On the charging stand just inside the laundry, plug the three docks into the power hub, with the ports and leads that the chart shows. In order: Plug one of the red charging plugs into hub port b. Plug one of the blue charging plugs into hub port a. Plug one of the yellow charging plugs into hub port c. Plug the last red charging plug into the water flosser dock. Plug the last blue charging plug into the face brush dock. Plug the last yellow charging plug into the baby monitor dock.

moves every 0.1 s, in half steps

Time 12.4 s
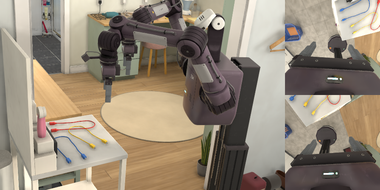C524 R493665692500600500486500599110e546596748 L477658598500600500486500599110e552594582

R502498499 L504500498
R502496499 L504496500
R504488498e497488497 L503486501e495490504
R504474500e497474497 L502474499e494476502
R504462500e495464498 L504464498e494466502
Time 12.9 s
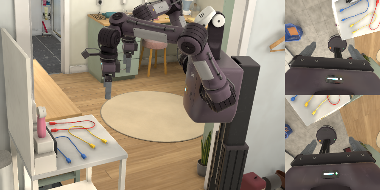C524 R493661692500600500486500599110e546593748 L477654598500600500486500599110e552591582

R504454500e498458494 L504456500e494462507
R502446499e501454491 L503446501e495458513
R502452499e497456493 L502450499e494460511
R502460499e496460495 L504460498e493462505
R502460499e496460495 L504462498e494464502
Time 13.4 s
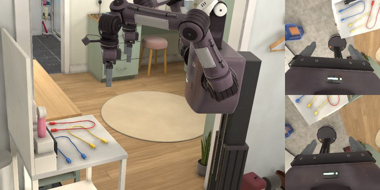C524 R493648692500600500486500599110e546581747 L477641598500600500486500599110e552580583

R502458499e496460495 L502458499e495462504
R504458500e497460497 L503458501e493462505
R504458500e497460497 L504458500e495462504
R503462501e494460496 L504462500e494462502
R502460499e496458495 L504460498e494462502
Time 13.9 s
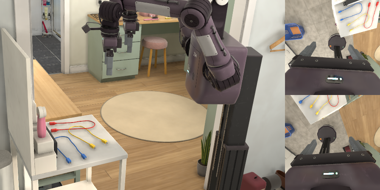C524 R493638692500600500486500599110e546570747 L477631598500600500486500599110e553568583

R502460499e496460495 L504460498e493462503
R504458498e496460495 L502460499e493462505
R504458498e496460495 L503458501e493462505
R504460500e495460498 L504458500e494462502
R503462501e495460498 L504462500e494462501
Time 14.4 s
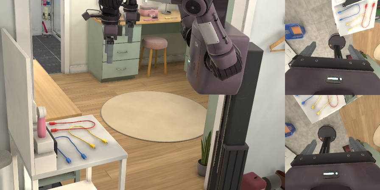C524 R493626692500600500486500599110e546559747 L477619598500600500486500599110e552557583

R502468499e491462499 L504468498e494464496
R504478498e491472499 L504478498e493474494
R504488498
hold
hold
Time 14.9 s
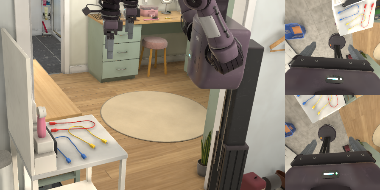C524 R493622692500600500486500599110e546553748 L477615597500600500486500599110e552551582

hold
hold
B501500503
B503500512
B506500526
B510500540
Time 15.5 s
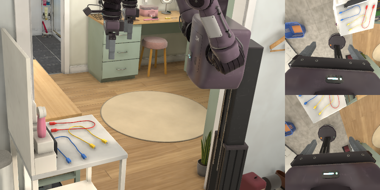C524 R492622690500600500484500599110e541553745 L479615595500600500484500599110e554551580

B513501553
R499500494 B515501562
B516501567
B517501570
B517501571
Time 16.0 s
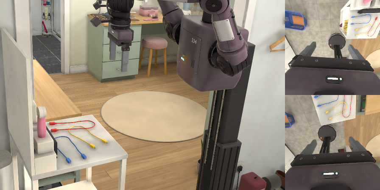C524 R479622659500600500459500591110e514553727 L489615563501600500459500591110e566551569

B516501567
L505498502 B515501561
B513501551
B510501540
B506500527
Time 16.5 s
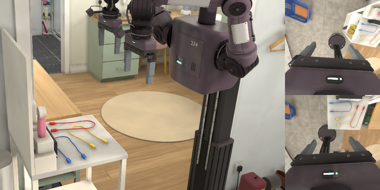C524 R475622630500600500441500580110e494553705 L506615540500600500441500581110e580551562

B503500512
hold
hold
hold
hold
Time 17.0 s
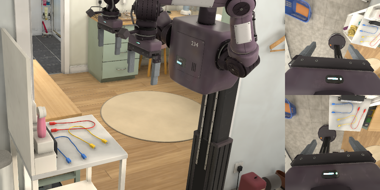C524 R475622629500600500439500579110e493553703 L508615539500600500439500579110e581551562

hold
hold
hold
hold
hold
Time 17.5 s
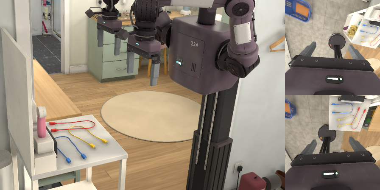C524 R475622628500600500439500579110e493553703 L508615538500600500439500579110e581551562

hold
R498500501
R486500502496502502500
R470502506493502505500
R452502514490504507500
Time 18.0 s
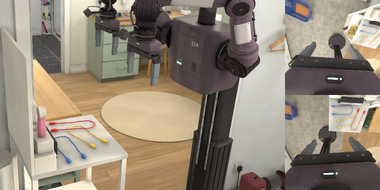C524 R471622629499600498440501580110e492554704 L508615538500600500439500579110e581551562

R433504522488506507500
R417510529485508511500
R404516539484510513500
R391524551482512514500
R383536563483516516500
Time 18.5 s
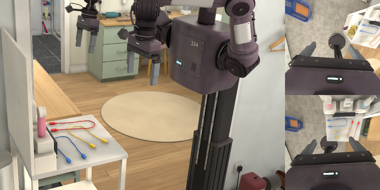C524 R446626637488598484446508584110e488563717 L508615538500600500439500579110e581551562

R380550575486518519500
R383566587488518518500
R390584599490520517500
R402604607496522517500
R418622609500522515500e495582545
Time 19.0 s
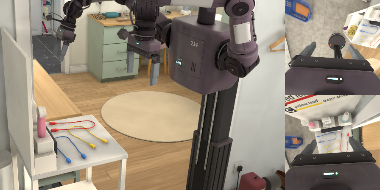C524 R414648662470593478461509592110e484584734 L507615539500600500439500579110e581551562

R440638604505520513500e498588540
R463646592507518510500e499596533
R483648572506512508500e503600527
R498640546505506507500e503596518
R510628519
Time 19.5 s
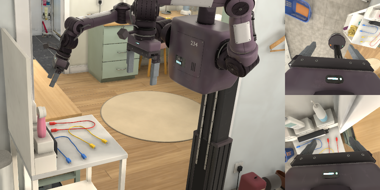C524 R404688684461591486473503596110e485610743 L507615539500600500439500579110e581551561

R520618500502500504500
R526608485500498504500e509582496
R528598475502496504500e509576492
R531584470501496502500e506574484
R531572465501496502500
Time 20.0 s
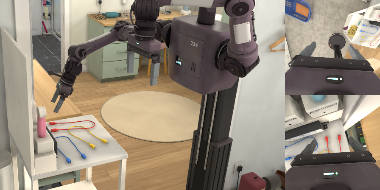C524 R409717679460591486470502596110e487632742 L508615538500600500439500579110e581551562

R530558468503496501500
R525544472502496499500
R519530479
R514518487501498502500
R508506494
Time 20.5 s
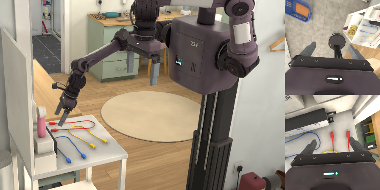C524 R414729673460591486467500595110e489642739 L508615538500600500439500579110e581551562

hold
hold
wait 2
R504498500
R506496499
hold
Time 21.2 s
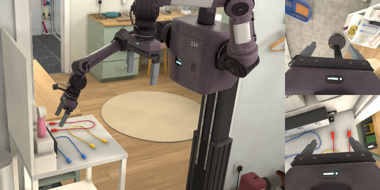C524 R415729672460591486467500595110e489642739 L508615538500600500439500579110e581551562

hold
R503498501500500500460
R503498501500500500460
R503500501500500500460
R502504499
R502506499500500500460
R502504499500500500460
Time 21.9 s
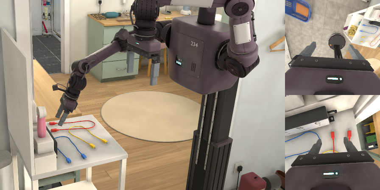C524 R415730672460591486467500594068e489643738 L508615538500600500439500579110e581551562

R500504500500500500460
R500506500500498500473
R497510499
R491522495
R489534494
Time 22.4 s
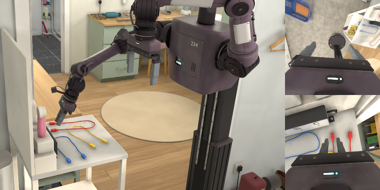C524 R414733672461591486466500594026e489646736 L508615538500600500439500579110e581551562

R487536495
R487532495
R491522495
R497512497
hold
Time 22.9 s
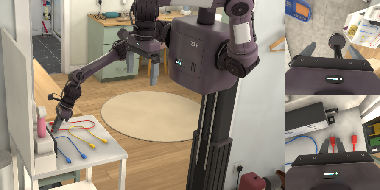C524 R410742671461591486466500594026e489652731 L507615538500600500439500579110e581551562

R504500500
R504498500500500500474
hold
hold
hold
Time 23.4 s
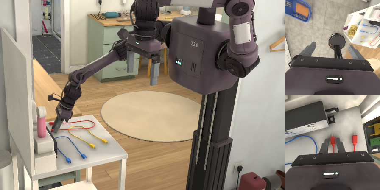C524 R410743670461591486466500594023e489653731 L508615538500600500439500579110e581551562

hold
hold
hold
hold
R505490502
R510482502
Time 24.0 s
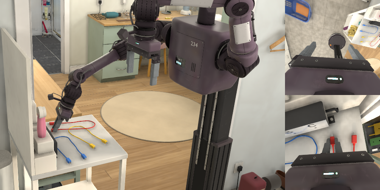C524 R410741671461591486466500594014e489652732 L507615538500600500439500579110e581551562

R515470500
R521460498501498502500
R527450482500494500500
R532448463500490500500
R534462442500488500500
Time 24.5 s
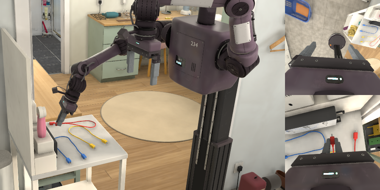C524 R417730665461591484461500592014e489647735 L508615539500600500439500579110e581551562

R534482427500488500500
R529506425500488500500
R517524434500488500500
R506530454500492500500
R498526470501494502500
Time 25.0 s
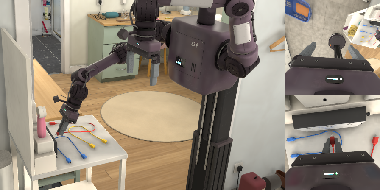C524 R421735648463591480452500588014e487656727 L507615538500600500439500579110e580551562

R495516483
R495508493498500501500
hold
hold
hold
R502498499
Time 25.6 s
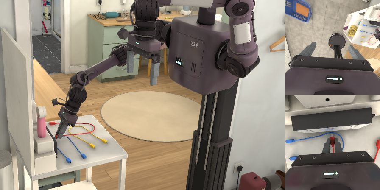C524 R420737646463591479452500588014e487658724 L508615538500600500439500579110e581551562

R497498499
R495498498
R494498496
R493498494
R493498494
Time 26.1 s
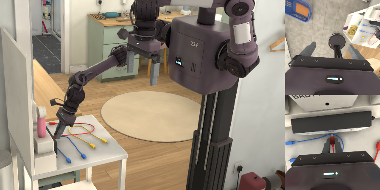C524 R418737646463591479452500588014e487658722 L508615538500600500439500579110e581551562

R494498496
R493496494
R492498497
R491498495
R489498494
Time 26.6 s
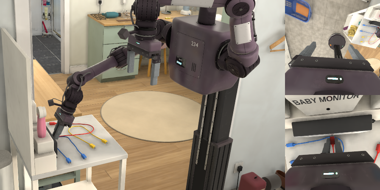C524 R416737644463591479451500587014e486659720 L508615539500600500439500579110e580551562

R486498493
R483498492
R483498490
R483498492
R500498500
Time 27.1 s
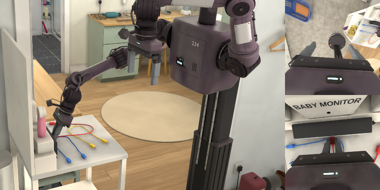C524 R415737644464591480451500587014e485660718 L508615539500600500439500579110e580551562

hold
hold
R500498500500500500500
R499498498
hold
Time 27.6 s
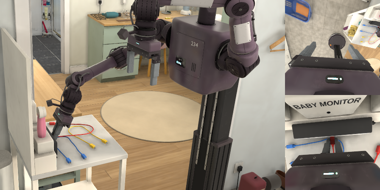C524 R415737644464591480451500587014e485659719 L508615538500600500439500579110e580551562

hold
R499496498499500503500
hold
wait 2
R503498501500500500500
hold
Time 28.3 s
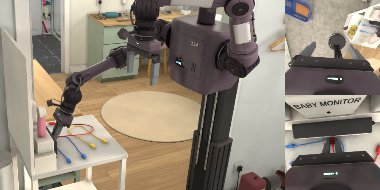C524 R415737644463591480451500587014e485659719 L508615538500600500439500579110e580551562

hold
hold
R504498498500500500514
hold
hold
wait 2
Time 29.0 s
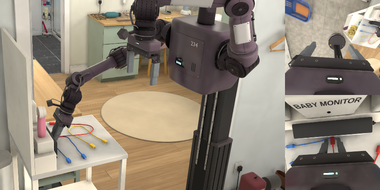C524 R415737644463591480451500587028e485659719 L508615538500600500439500579110e581551562

hold
R503494501
R503488503
R509480505
R517468504501496502503
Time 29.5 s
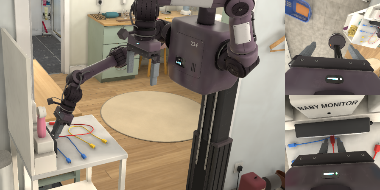C524 R416734644463591479451500587028e485659720 L507615538500600500439500579110e581551562

R526462500501484502500
R539462490502466499500
R551468476501446497500
R558476462503428497495
R563484454505416496500
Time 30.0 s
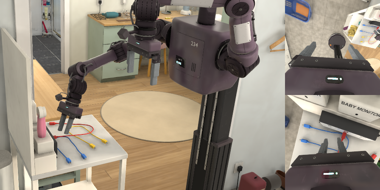C524 R428726638478592467416499554031e484653725 L508615539500600500439500579110e581551562

R566492450505412496500
R568502449504412498505
R567512452504412500500
R564518455504416500500
R558520458504424500500
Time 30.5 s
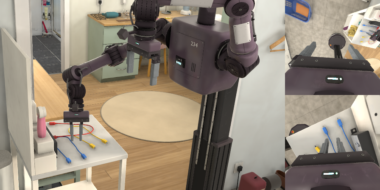C524 R445729625509593465403500474026e478655713 L508615538500600500439500579110e581551562

R549516466504436500500e474496439
R534510477503456501500e477488456
R519504488501476502500
R510502498500490500500
hold
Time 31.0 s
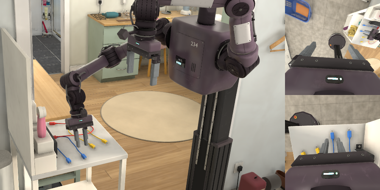C524 R451731620518594471415500447026e474654704 L508615538500600500439500579110e581551562

R503498501
hold
hold
hold
hold
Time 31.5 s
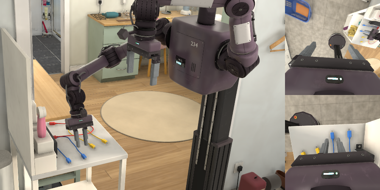C524 R451731620518594471415500447026e474654704 L508615538500600500439500579110e581551562

R506508498501498502500
R507518495
R509532492
R510540487
R511536489500498500500
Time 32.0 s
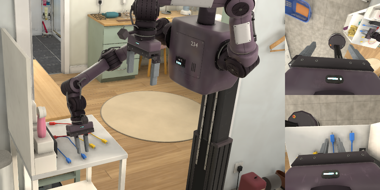C524 R453739618518594471416500446026e475656701 L508615538500600500439500579110e581551562

R509528492
R507518495
R505508496
hold
R503500501
R503498501500500500474
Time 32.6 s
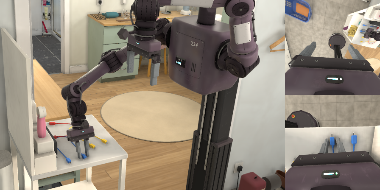C524 R454743617519594471416500446026e476658699 L508615538500600500439500579110e581551562

R503498501
hold
hold
hold
hold
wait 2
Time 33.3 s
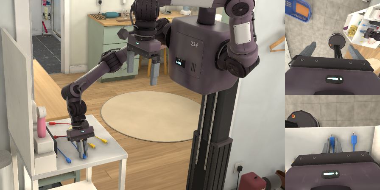C524 R454743617519594472416500446014e476658699 L508615538500600500439500579110e581551562

R502490504
R499480507500502500500
R494466511500512500500
R489456515500526500500
R479452522500548500500
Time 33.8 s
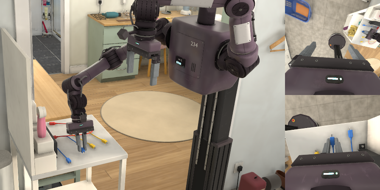C524 R451735620514594469409500459014e476656704 L508615538500600500439500579110e581551562

R471452528500568500500
R463460531500584500500
R457472531500592500500
R455490532498594501500
R455506532500594500500
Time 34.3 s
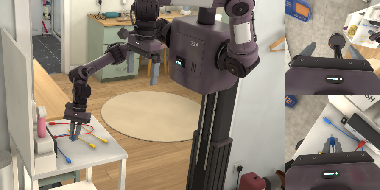C524 R439728629487594469408500540014e480654717 L508615538500600500439500579110e581551562

R456520530500592500500
R457528523501586502500
R463530511501566502500
R473526503501546502500
R481516497500526500500
